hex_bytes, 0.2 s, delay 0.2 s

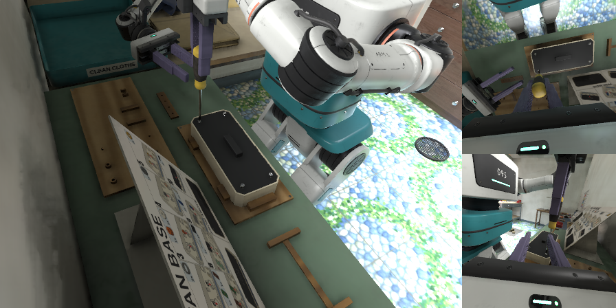R -59 439 668, 74 7 -67, -67 0 -74, 44. L -34 369 591, -1 100 0, 44 0 -90, 29. Base. Camera 583, 7 74 67, 100 -9 0

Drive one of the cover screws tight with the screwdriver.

800800800800800800A868007F28047F7801601FF4800800800
